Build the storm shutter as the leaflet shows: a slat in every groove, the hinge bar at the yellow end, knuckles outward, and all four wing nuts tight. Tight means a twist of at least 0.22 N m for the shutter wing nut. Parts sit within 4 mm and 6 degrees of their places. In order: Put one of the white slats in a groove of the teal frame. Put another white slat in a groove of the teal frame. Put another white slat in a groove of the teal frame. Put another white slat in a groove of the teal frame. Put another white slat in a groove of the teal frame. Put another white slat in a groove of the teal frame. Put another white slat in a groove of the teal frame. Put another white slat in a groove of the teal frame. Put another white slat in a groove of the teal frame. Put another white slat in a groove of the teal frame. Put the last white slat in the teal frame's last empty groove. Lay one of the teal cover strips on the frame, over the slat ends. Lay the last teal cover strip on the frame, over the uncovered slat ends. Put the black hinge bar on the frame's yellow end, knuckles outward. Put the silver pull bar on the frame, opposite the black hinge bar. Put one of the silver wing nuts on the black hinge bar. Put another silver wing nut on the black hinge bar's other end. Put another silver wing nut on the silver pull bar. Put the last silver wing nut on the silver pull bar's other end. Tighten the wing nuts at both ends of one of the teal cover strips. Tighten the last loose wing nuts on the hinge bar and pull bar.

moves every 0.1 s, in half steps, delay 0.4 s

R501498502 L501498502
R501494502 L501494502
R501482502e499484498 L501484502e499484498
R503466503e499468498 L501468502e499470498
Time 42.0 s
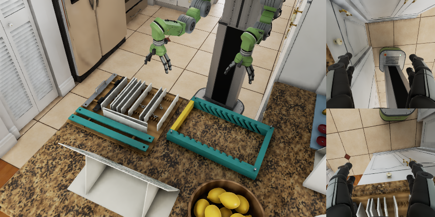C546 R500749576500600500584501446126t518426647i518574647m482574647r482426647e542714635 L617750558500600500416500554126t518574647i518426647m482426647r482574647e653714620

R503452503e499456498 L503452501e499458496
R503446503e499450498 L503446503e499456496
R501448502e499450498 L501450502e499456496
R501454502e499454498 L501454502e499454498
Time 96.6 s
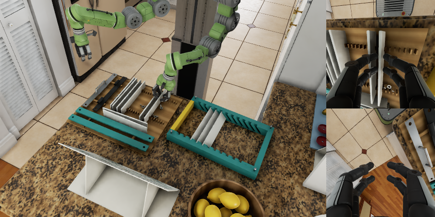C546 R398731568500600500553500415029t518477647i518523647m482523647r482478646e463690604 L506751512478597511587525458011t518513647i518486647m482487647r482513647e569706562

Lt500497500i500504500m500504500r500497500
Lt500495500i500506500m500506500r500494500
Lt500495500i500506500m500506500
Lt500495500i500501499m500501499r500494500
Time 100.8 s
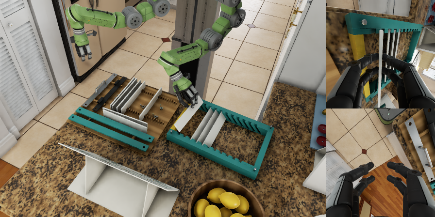C546 R398731568500600500553500415029t518477647i518523647m482523647r482478646e464690604 L545744492553575461565434463001t518508646i518491647m482491647r482508647e570698567

L518512497500498500500
L517510501
L513508500502498499500
L510508497504496499500
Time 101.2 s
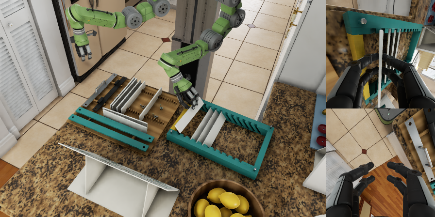C546 R398731568500600500553500415029t518477647i518523647m482523647r482478646e464690604 L546746491554574460565434463001t518508646i518491647m482491647r482508647e570699567

L505504494505494496500
L503502495507492496500t500490496i500515493m500516493r500485492
L501500497t500497499i500505498m500506498r500495498
Lt500501500i500499500m500499500r500501500
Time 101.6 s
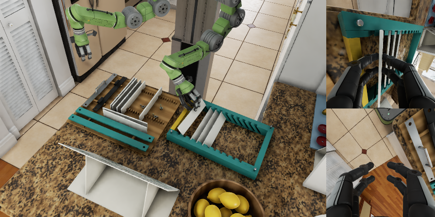C546 R398731568500600500553500415029t518477647i518523647m482523647r482478646e464690604 L549748490555575462565434463001t518508646i518491647m482491647r482508646e571700567

Li500499500m500499500
Lt500501500i500499500m500498500r500501500
Lt500502500i500498500m500498500r500502500
Lt500503499i500498499m500498499
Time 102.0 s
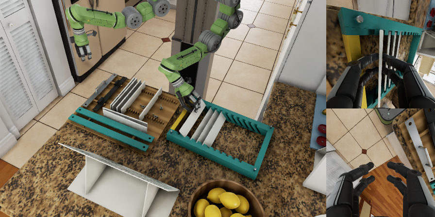C546 R398731568500600500553500415029t518477647i518523647m482523647r482478646e464690604 L549749489558575467565433464003t518509647i518490647m482490647r482509647e568699564

Lt500502499
Lt500501500i500498500r500502500
L503500501i500499500
hold
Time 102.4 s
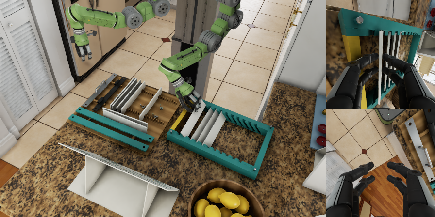C546 R398731568500600500553500415029t518477647i518523647m482523647r482478646e464690604 L549749489558575467565434464008t518511647i518488647m482487647r482511647e569699564

hold
L496488508
L487476512
L476460518
L469450520501500502500t500503500i500498500m500498500r500503500
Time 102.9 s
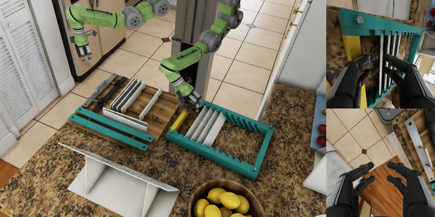C546 R398731568500600500553500415029t518477647i518523647m482523647r482478646e464690604 L549749489558575467565433464011t518513646i518486647m482486647r482513647e568699564

L459454521505500509500
L449470524509498516500m500498500
L433484534515496527500
L417494543522496535500
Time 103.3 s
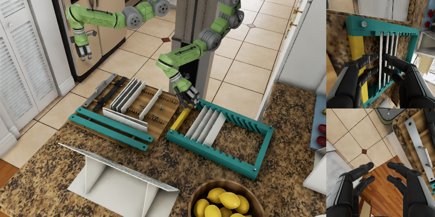C546 R398731568500600500553500415029t518477647i518523647m482523647r482478646e464690604 L545743492557575467565434464011t518513646i518486647m482486647r482513647e568697564

L406494548524496543500
L402494550525496545500
L407494550524496543500e487496492
L419496549521496540500e492500494
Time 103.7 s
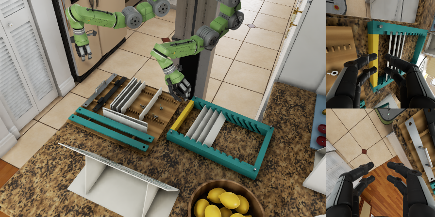C546 R398731568500600500553500415029t518477647i518523647m482523647r482478646e464690604 L532738499546585474575447460016t518516646i518484647m482484647r482516647e564692563

L434502542517496534500
L449512533515498529500
L468526518510498520500
L485538507506498513500
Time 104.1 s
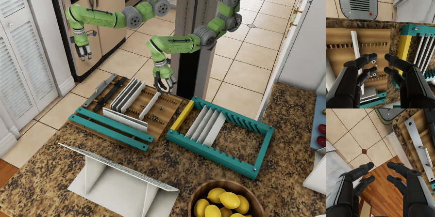C546 R398731568500600500553500415029t518477647i518523647m482523647r482478646e464690604 L510737510518598491587479456016t518516646i518484647m482484647r482516647e560691561

L494536502
L500524500
L504512501
hold
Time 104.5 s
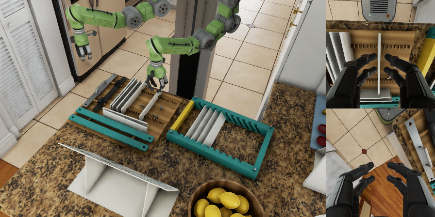C546 R398731568500600500553500415029t518477647i518523647m482523647r482478646e464690604 L500741516502600500590498457016t518516646i518484647m482484647r482516647e559696560

hold
hold
L501508497
L500518494498500501500
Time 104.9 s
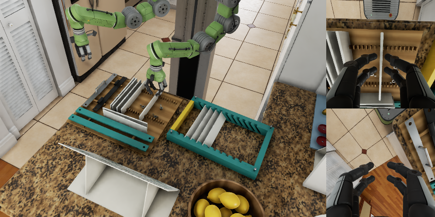C546 R398731568500600500553500415029t518477647i518523647m482523647r482478646e464690604 L499746516500600501590500457016t518516646i518484647m482484647r482516647e559700560

L500522494
L501520496
L504518499
L504516501
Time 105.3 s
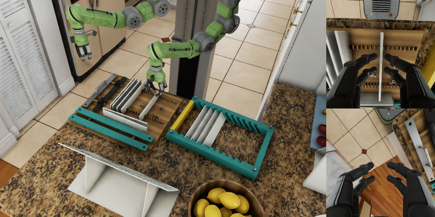C546 R398731568500600500553500415029t518477647i518523647m482523647r482478646e464690604 L499747515500600501590500457016t518516646i518484647m482484647r482516647e560700560

hold
hold
hold
L503500501t500496500i500506500m500505500r500494500
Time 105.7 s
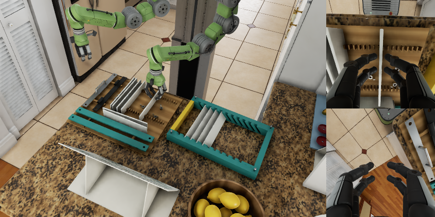C546 R398731568500600500553500415029t518477647i518523647m482523647r482478646e464690604 L499752514500600500590500457016t518516646i518484647m482484647r482516647e560702560

hold
Lt500496501i500506500m500505500r500494500
Lt500496501i500506500m500505500r500494500
Lt500495500i500503500m500505500r500494500
Lt500498499m500501499r500497499
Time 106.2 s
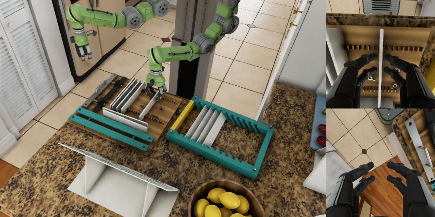C546 R398731568500600500553500415029t518477647i518523647m482523647r482478646e464690604 L499752514500600500590500457014t518515646i518485647m482485647r482515647e560703560

Lt500494497i500510495m500509496r500490495
Lt500489495i500518491m500516492r500483491
Lt500486493i500522488m500521489r500479489
Lm500520490
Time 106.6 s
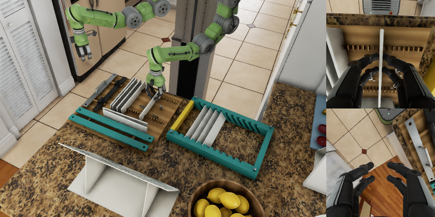C546 R398731568500600500553500415029t518477647i518523647m482523647r482478646e464690604 L499752514500600500590500457004t518510648i518490648m482490648r482510648e560703560

L503492501i500521489
L504482501
L504470499
L502460499
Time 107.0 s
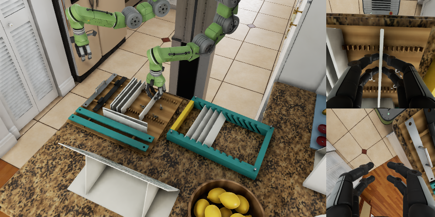C546 R398731568500600500553500415029t518477647i518523647m482523647r482478646e464690604 L499753514500600500590500457002t518509647i518491647m482491646r482509647e560703560

L502454499
L503454501
L504460501
L504472501
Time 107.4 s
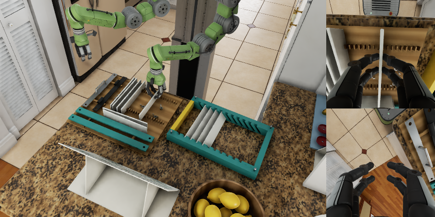C546 R398731568500600500553500415029t518477647i518523647m482523647r482478646e464690604 L499748514499600500590500457001t518509646i518492647m482491646r482508647e559700560

L503484501
hold
hold
hold
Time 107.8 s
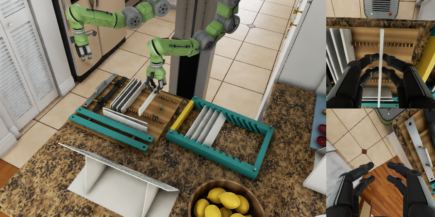C546 R398731568500600500553500415029t518477647i518523647m482523647r482478646e464690604 L499740514499600500590501457001t518509646i518492647m482491646r482508647e559697560

L505488503499500498500
L511476501497500497500
L523478493493502490500
L538486486487504479500
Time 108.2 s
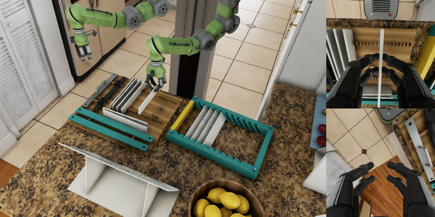C546 R398731568500600500553500415029t518477647i518523647m482523647r482478646e464690604 L499738514500600500590500457001t518509646i518492647m482491646r482508647e558696559

L555494476480504469500
L570500470475504460500
L582504462470506453500
L587506458468506451500
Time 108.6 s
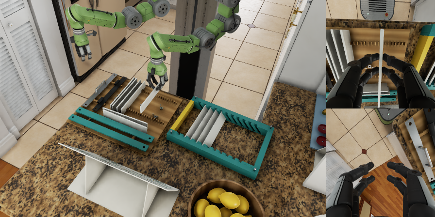C546 R398731568500600500553500415029t518477647i518523647m482523647r482478646e464690604 L502734513505600496590493456001t518509646i518492647m482491646r482508647e558693560

L582506462469506455500
L572506469473506460500
L562512476480504469500e514508510
L550524484485502478500
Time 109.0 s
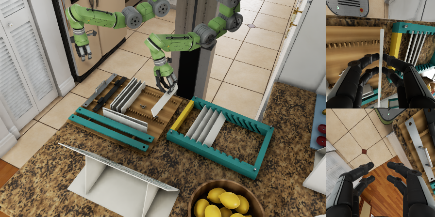C546 R398731568500600500553500415029t518477647i518523647m482523647r482478646e464690604 L518735505534591477581459458001t518509646i518492647m482491646r482508647e560689562

L536534489489502487500
L524538490
L514532491
L509522495
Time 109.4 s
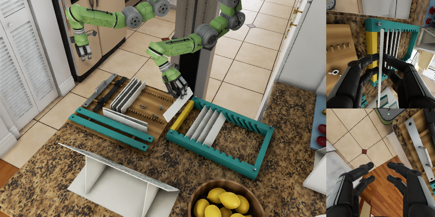C546 R398731568500600500553500415029t518477647i518523647m482523647r482478646e464690604 L533736498554574461566433464001t518509646i518492647m482491646r482508647e563691565

L506510500
hold
hold
hold
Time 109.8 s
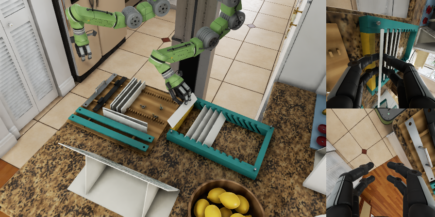C546 R398731568500600500553500415029t518477647i518523647m482523647r482478646e464690604 L537744496557571459562430466001t518509646i518492647m482491646r482508647e565695566

hold
hold
L505496496
L506494494501498502500
L507496496
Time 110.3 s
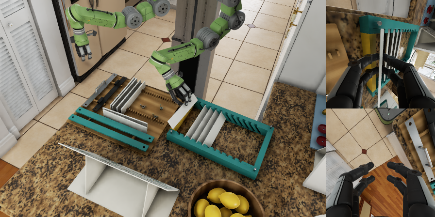C546 R398731568500600500553500415029t518477647i518523647m482523647r482478646e464690604 L538744496557571458562430466001t518509646i518492647m482491646r482508647e565696566

L508500498
L511506496
L517510493
L518512497
L517510501
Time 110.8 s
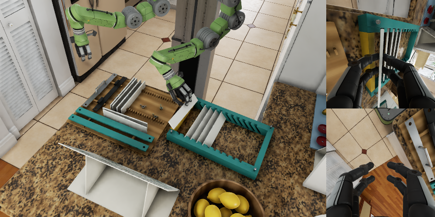C546 R398731568500600500553500415029t518477647i518523647m482523647r482478646e464690604 L538744495557571459563430466001t518509646i518492647m482491646r482508647e565696565

L513508500502498499500
L509508495504494499500
L505506494506494498500
L503502495506494498500t500490496i500516493m500515493r500484493
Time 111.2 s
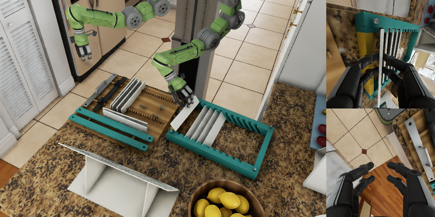C546 R398731568500600500553500415029t518477647i518523647m482523647r482478646e464690604 L541746494557571459563430466001t518509646i518492647m482491646r482508647e567697566

L501500497504496499500t500497499i500506498m500505498r500495498
Lt500501500i500499500m500499500r500501500
L503498501i500499500m500499500r500501500
Lt500501500i500498500m500499500r500501500
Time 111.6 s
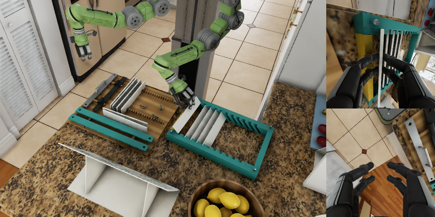C546 R398731568500600500553500415029t518477647i518523647m482523647r482478646e464690604 L542748493559572463564431466001t518509646i518492647m482491646r482508647e566697564

Lt500502499i500498499m500498499r500502499
Lt500503499i500498499
Lt500501500m500498500r500502500
Li500498500m500499500r500502500
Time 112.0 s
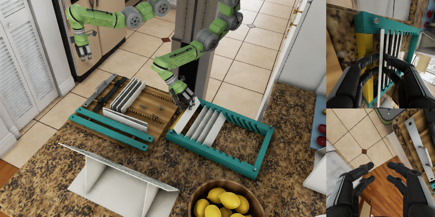C546 R398731568500600500553500415029t518477647i518523647m482523647r482478646e464690604 L542748492560572465564431466006t518511647i518490647m482489647r482510647e564697563

hold
hold
L494490506t500501500
L485478511m500500501
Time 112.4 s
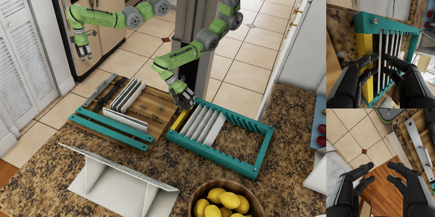C546 R398731568500600500553500415029t518477647i518523647m482523647r482478646e464690604 L542748492560572465564431466010t518513646i518488646m482487646r482512647e564697563

L475462514
L467450517501500502500
L459456521505498509500
L450470526510498518500
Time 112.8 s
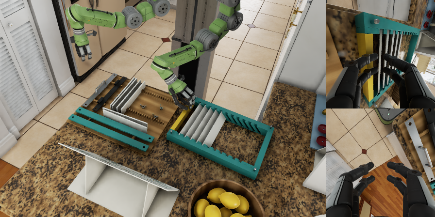C546 R398731568500600500553500415029t518477647i518523647m482523647r482478646e464690604 L541747493560572465564431466011t518513647i518486646m482487646r482513647e564696563

L434484536517498528500
L420492544523498539500
L404496549525498547500
L396498549526498550500e482502489
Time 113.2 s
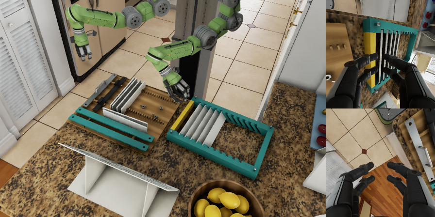C546 R398731568500600500553500415029t518477647i518523647m482523647r482478646e464690604 L533738497557575467567434465011t518514647i518486646m482487647r482513647e561691562

L395498554529496552500
L402498554529496552500
L409498550526498550500
L418500545523498545500
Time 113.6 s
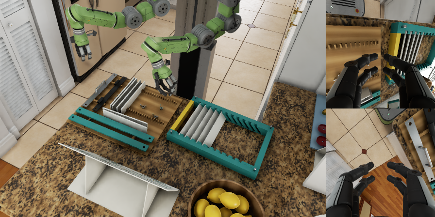C546 R398731568500600500553500415029t518477647i518523647m482523647r482478646e464690604 L513737507532593481582463458012t518514647i518486646m482487647r482513647e557690561

L430504539518498538500
L445510532516498531500
L462522520511498522500
L478532509505500515500
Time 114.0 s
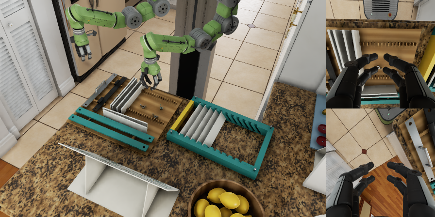C546 R398731568500600500553500415029t518477647i518523647m482523647r482478646e464690604 L490737518498600500590502456012t518514647i518486646m482487647r482513647e554694559

L491532505502500508500
L496522501
L500512500
hold
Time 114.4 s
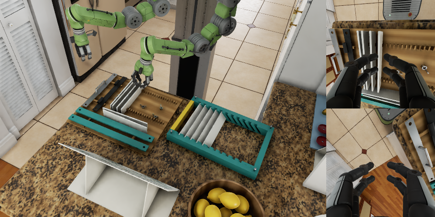C546 R398731568500600500553500415029t518477647i518523647m482523647r482478646e464690604 L478740524480598510588522458012t518514647i518486646m482487647r482513647e553701558

hold
hold
L502508506
L499520509
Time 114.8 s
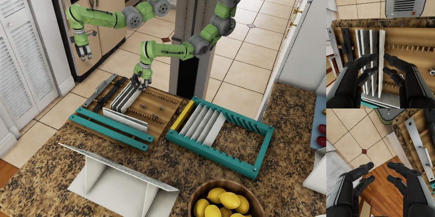C546 R398731568500600500553500415029t518477647i518523647m482523647r482478646e464690604 L477745525478597511588524458012t518514647i518486646m482487647r482513647e553704559

L499526509
L500526506
L504522501
L508516498
L508508498
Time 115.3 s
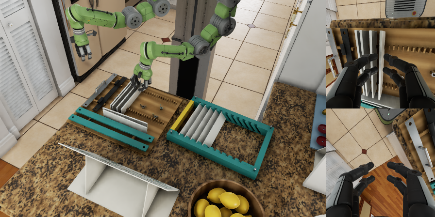C546 R398731568500600500553500415029t518477647i518523647m482523647r482478646e464690604 L476748526478597511588524458012t518514647i518486646m482487647r482513647e554705559

hold
hold
Lt500497500i500502500m500504500r500497500
Lt500495500i500505500m500506500r500495500
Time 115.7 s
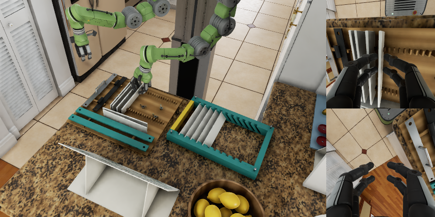C546 R398731568500600500553500415029t518477647i518523647m482523647r482478646e464690604 L477752526478597511588524458012t518514647i518486646m482487647r482513647e555706560

Lt500495500m500503499r500495500
Lt500495500i500501500m500500499r500495500
L504498501t500499500i500501500m500503499r500499500
L504490501t500495497i500509496m500511496r500492496
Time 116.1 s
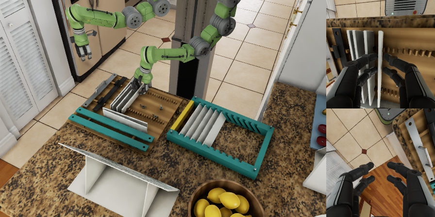C546 R398731568500600500553500415029t518477647i518523647m482523647r482478646e464690604 L477752526478597511588524458011t518513647i518487646m482487647r482513647e555706560

L504478499t500490495i500518492m500520492r500486493
L506464498t500487493i500522489m500523489r500481490
L508454498i500520490
L508456498i500519491
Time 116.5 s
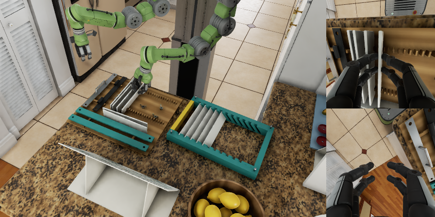C546 R398731568500600500553500415029t518477647i518523647m482523647r482478646e464690604 L477752526478597510588524458005t518509647i518488647m482488647r482509647e555706560

L508460498
L506468498
L504478501
L504490501
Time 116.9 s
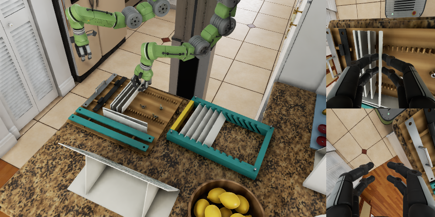C546 R398731568500600500553500415029t518477647i518523647m482523647r482478646e464690604 L478746525478597511588524458002t518508646i518490646m482491647r482508646e554704559

hold
hold
L504486501
L510474499
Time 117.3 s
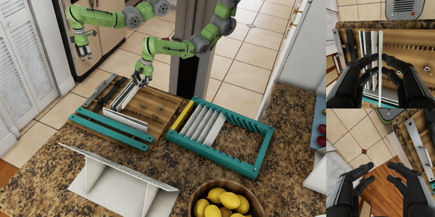C546 R398731568500600500553500415029t518477647i518523647m482523647r482478646e464690604 L478739525478597510588524458002t518508646i518490646m482491647r482508646e554702559

L526472490497500497500
L546478479493500492500
L569488466491502486500
L589496455490502482500
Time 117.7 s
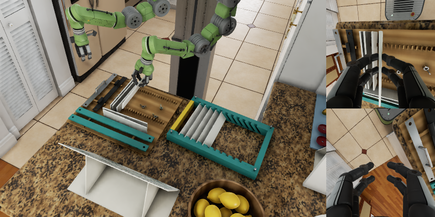C546 R398731568500600500553500415029t518477647i518523647m482523647r482478646e464690604 L479738525478597511587524458002t518508646i518490646m482491647r482508646e554702558

L601500447490502480500
L607500445489502478500
L607500445486504477500
L606498444486504475500
